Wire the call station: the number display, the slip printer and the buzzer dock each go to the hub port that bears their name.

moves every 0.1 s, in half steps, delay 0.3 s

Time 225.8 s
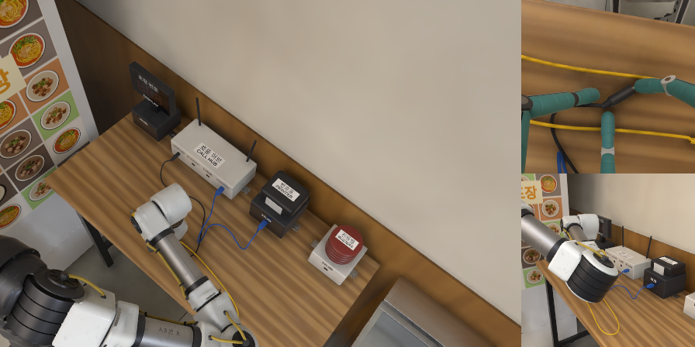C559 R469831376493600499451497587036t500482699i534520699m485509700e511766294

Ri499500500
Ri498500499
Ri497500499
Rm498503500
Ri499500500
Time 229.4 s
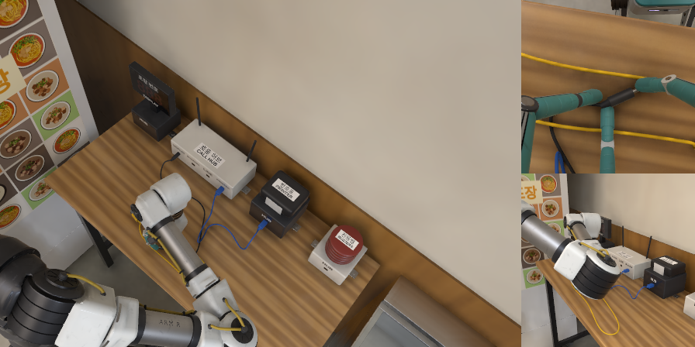C559 R468831377494599489450507587029t500486701i535520699m492504699e510769302

Rt500506499
Rm501502499
Rt500504499i497499499m500502499
hold
Ri496499498m499498499
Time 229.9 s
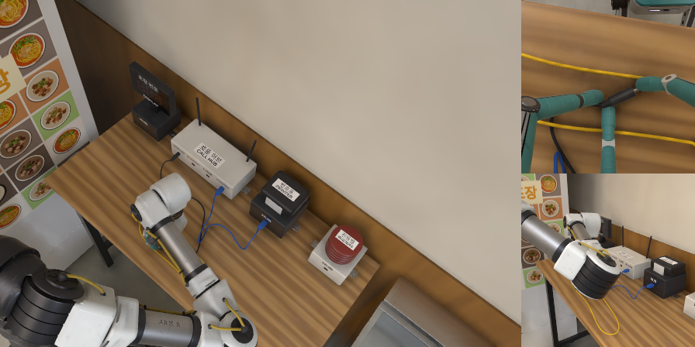C559 R468831376494599489450507587028t500489700i536520700m493505700e510769302

Ri497500499m499496500
Ri498501500m499494500
Ri501502501m500494501
Ri503503502m500494501
Ri505503502m502495501
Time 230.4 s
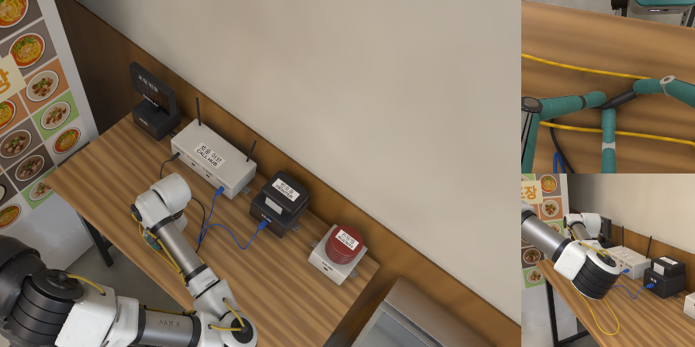C559 R468831377494599489450507587025t500491700i532519698m492505699e510769302

Ri503500501m502497500
Ri500499500m503500500
Ri498498499m502504499
Rm502507498
Rm501510497
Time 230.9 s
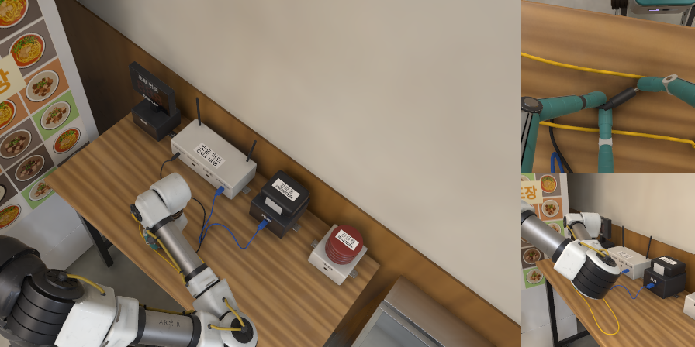C559 R468831377494599489451507587026t500491700i537521700m493501700e510769302

Rm498508498
Rm497501500
Rm498495502
Rm500494502
Rm501493502
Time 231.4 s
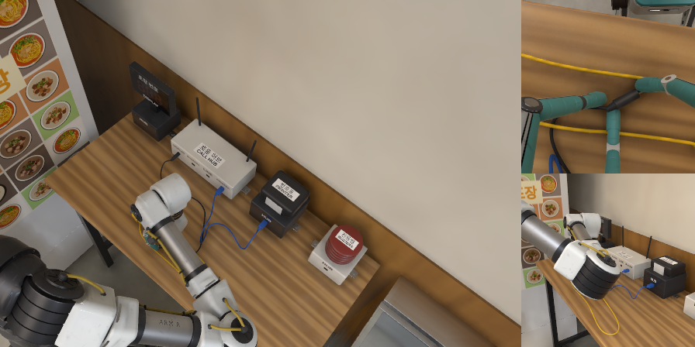C559 R468831376494599489451507587029t500491700i535520700m493511697e510769302

Rm501491501
Rm501490501
Rm500492500
Rm500497500
Rm499502499
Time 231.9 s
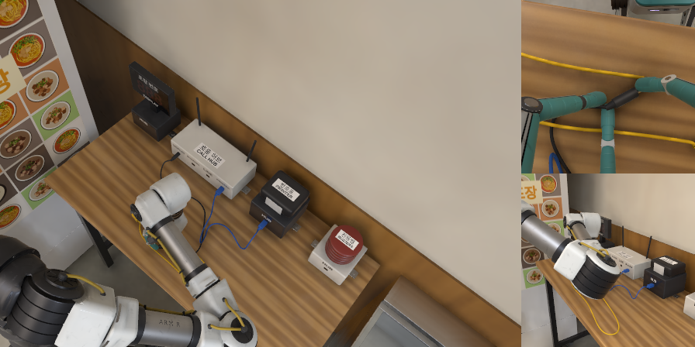C559 R468831377494599489450507587025t500491700i535520700m493501700e510769302

Rm498507498
R498498499501500503500m497512497
R500496500502500511500m497513498
R503494499506498519500m500503501
R505494497509498529500m501495502
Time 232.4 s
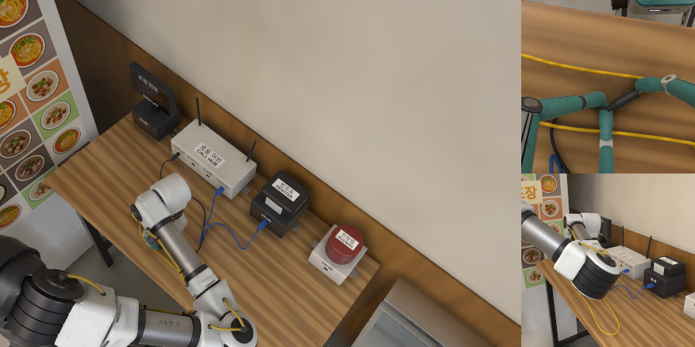C559 R468831376494599489450507587027t500491700i535520700m492506698e510769302

R507494498512498534500m502492502
R506494500513498536500m503492501
R506494500514498539500m504490500
R506494500514498541500m505489499
R509496499513498542500m506490497
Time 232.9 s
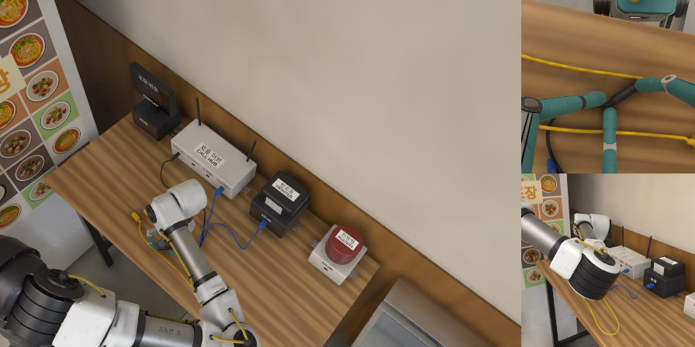C559 R468831377478597494449494586028t500491700i535520700m491507700e512765295

R509498499515498543500t500502499m506495496
R508500501515498543500t500505499m505499495
R508504501515498543500t500507498m503504496
R508504501514498541500t500507498m503506496
R508506501514498541500m503505497
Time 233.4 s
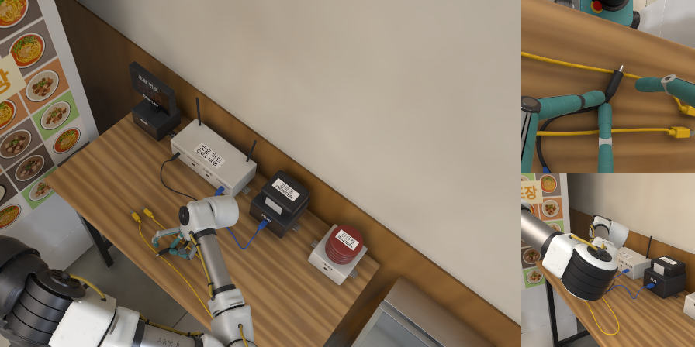C559 R468830377448585503454469583025t500490700i535520700m493501700e513758284

R506504500512500534500t500501500m503502499
R502502501507500522500t500496502m503497502
Rm505492503
R496498499t500497501m506487502
Rm504488502
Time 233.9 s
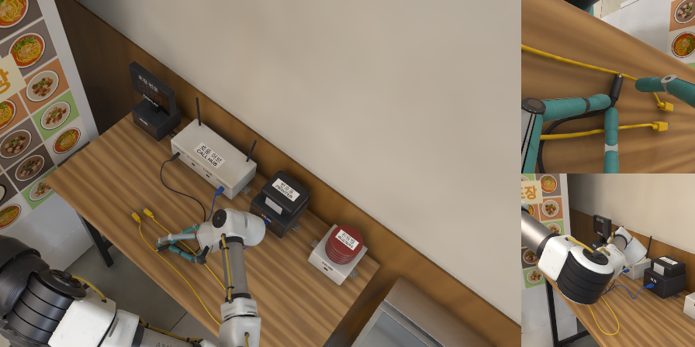C559 R469830378428569509463451579025t500496698i535520700m492509697e512759282

Rt500501499m503492500
Rt500505497m501498497
Rt500509495m495506497
Rt500512494m493511498
Rt500511495m493511497
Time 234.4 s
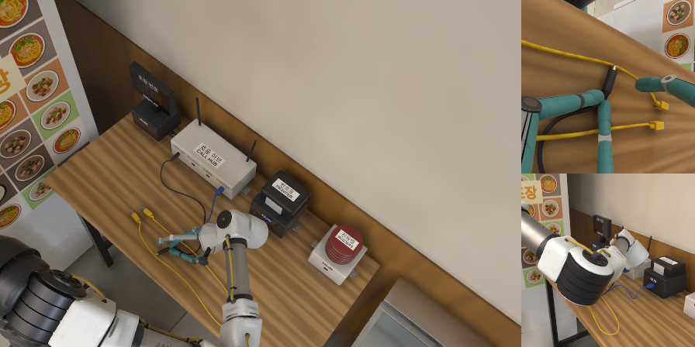C559 R469830378427567510464450579026t500488701i535520700m494498702e512759282

Rt500500501m496506498
Rt500493504m502498500
Rm504494502
Rt500494503m505494502
Rt500494503m503496501
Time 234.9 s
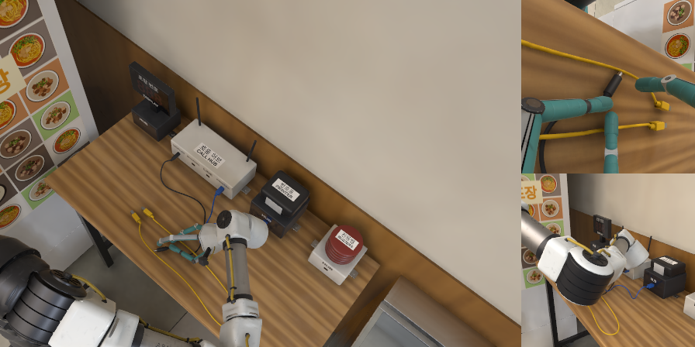C559 R469830378427567509464450579027t500497697i535520700m487512697e512759282

Rt500493503
Rt500494502
Rt500495501
Rt500496500
Rt500498500
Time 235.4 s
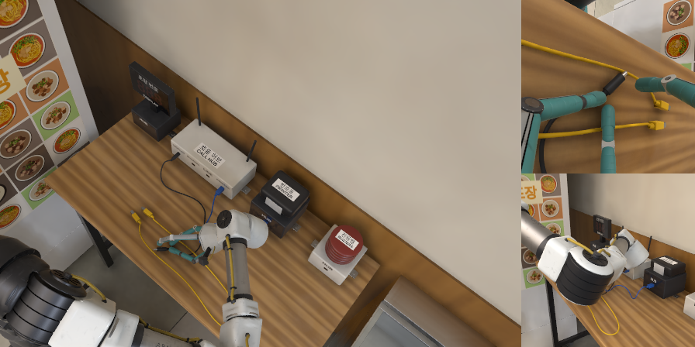C559 R469830378427567510464450579026t500490700i535520700m492504700e512759282

Rt500499499
Rt500500499
R498496499t500485500i484491500m488507500
R498488499t500482501i485491500
R497480501501496496500t500482501i488493500
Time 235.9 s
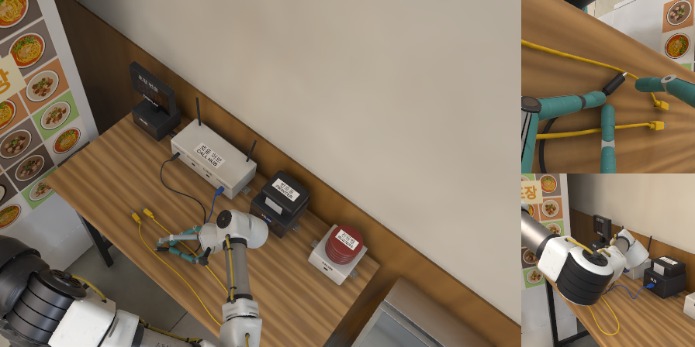C559 R469830378427567509464450579026t500490699i535520700m492504700e512759282

R498476499499488489500t500486502
R494476500500480481500t500490501
R489476502500474475500t500495501
R484480503501470471500t500502500
R482482502500468468500t500507500
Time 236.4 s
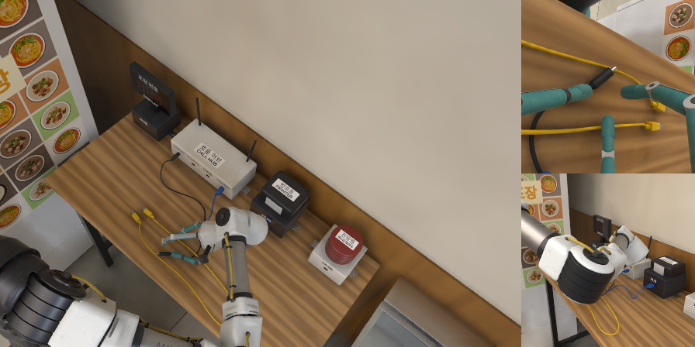C559 R469827378429571506458452577037t500470700i520511700m480511700e513759283

R480484502500466468500t500508500
R479486499500466468500
R477490499500466468500
R477494499500468468500
R477494499500468468500
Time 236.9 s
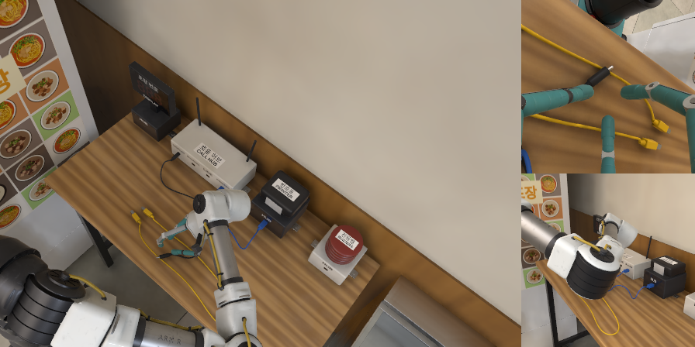C559 R467825377444583493435462566033t500476700i520511700m480511700e513760290

R477494499499470470500
R480494497499476477500
R486496497501486485500
hold
hold
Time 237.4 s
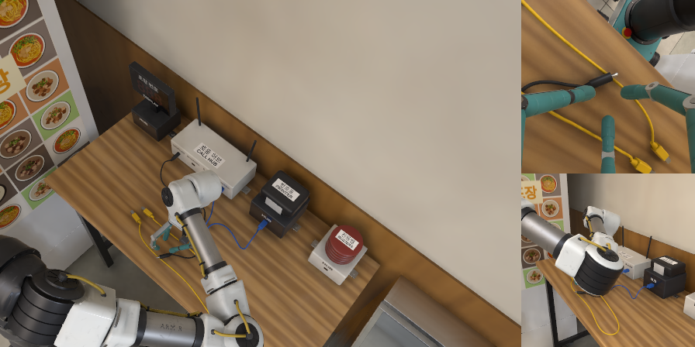C559 R465824376466593483415478548032t500477700i520511700m480511700e513764300

hold
R500504487501514498500t500504500i497498500m503498500
R504510476501528496500t500504499i495497499m505497499
R506520468502538494500t500510497i488494496m512493496
R506526470502540494500t500501500i499500500m501500500
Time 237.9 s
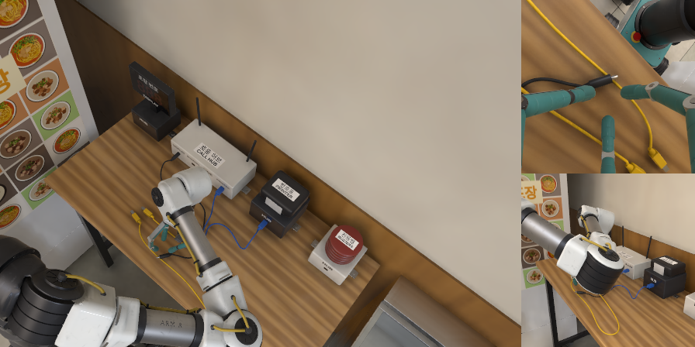C559 R464824376471594482413482545032t500477700i519511700m480511700e512765302

R501530479501528496500
R498528489m495503502
R497518495
R497510497500502500500
hold
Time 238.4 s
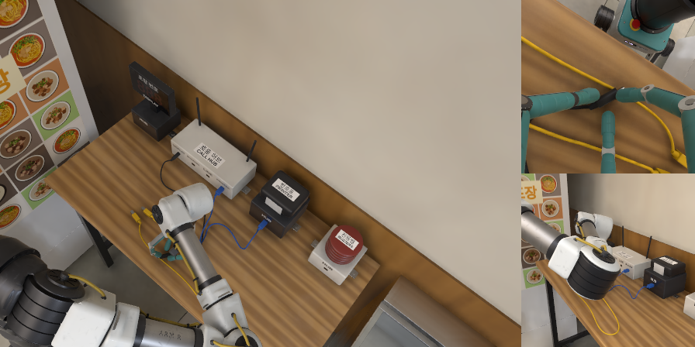C559 R465829371471595489425484564022t500482699i515509699m485509699e513762292

hold
hold
Rm499499500
Rt500498501
R497502503
R496500505
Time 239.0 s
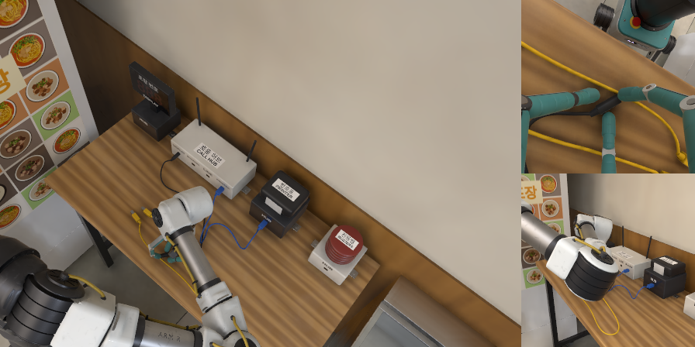C559 R465831371471595490426484565023t500483699i516510699m485510699e512762291

R496502505
R497506503t500498501
hold
Rt500498501
Rm500501500
hold
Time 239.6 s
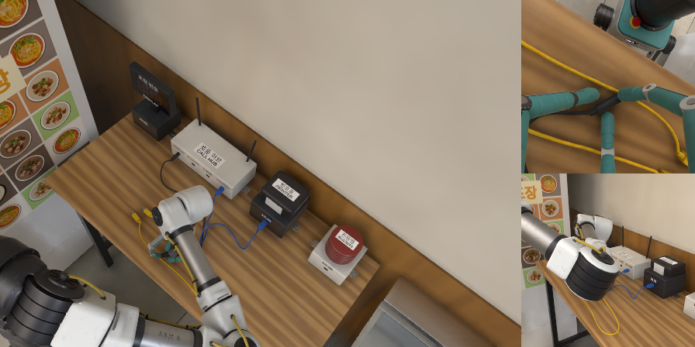C559 R465830371471595490426484565024t500482699i516510699m484509699e512763291

hold
Rt500503500m504498501
Rt500503501m504497501
hold
Rt500503501m503496501
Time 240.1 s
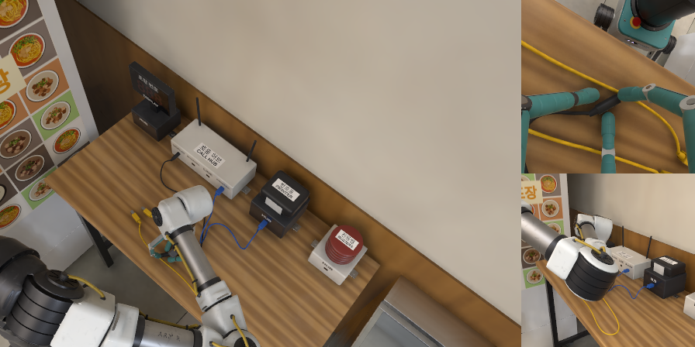C559 R465831371471595490426485565024t500482699i516510699m484509699e512763291

Rt500503501m502495501
Rt500503501m502494501
Rt500504501m503493500
Rt500506500m504492499
hold
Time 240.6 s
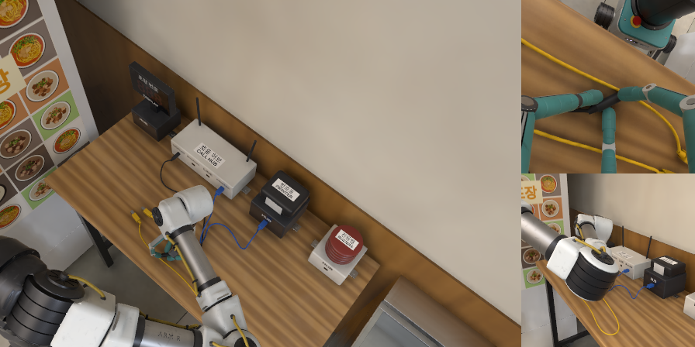C559 R466830372471595490426484565017t500487700i516510700m490507701e512763291

Rt500502498m506496497
Rt500500498m507494497
Rt500499498m509492496
Rt500501498m507492497
Rt500504499m505495498
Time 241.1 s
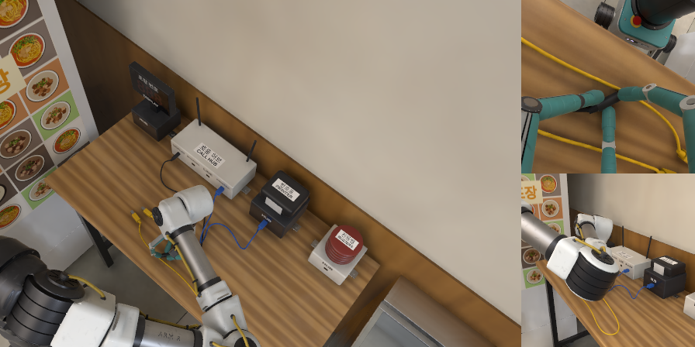C559 R466830372471595490426484565015t500488701i516510700m491506701e512763291

R497502497t500506500
R496498499t500503501m504496499
R494490498t500503502
R492480497t500504501i498499500m505494498
R494468498
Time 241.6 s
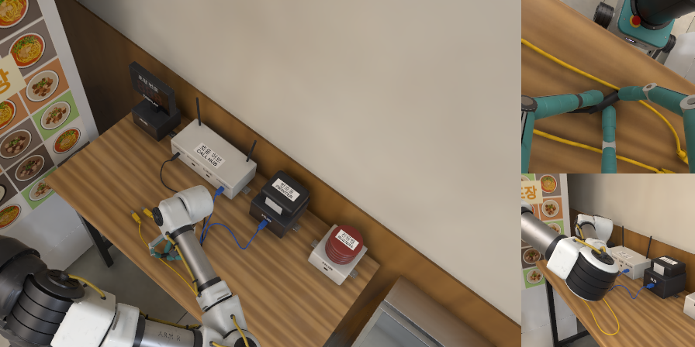C559 R466831372471595490426484565015t500487699i517510700m492506700e512763291

R496460499t500501498
R497464501t500499498m505494498
R497476501t500498499
Rt500503498m504495498
Rt500509497m504496498
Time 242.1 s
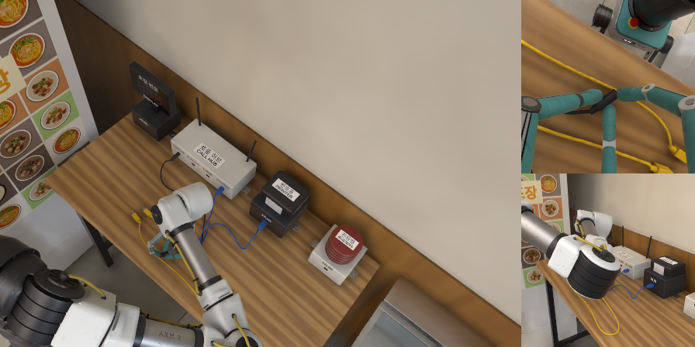C559 R465826372471595490426484565014t500486701i515509700m493505700e513761291

Rt500511496
hold
hold
R495498503500502500500t500504501
R481494513499516502500m504494498
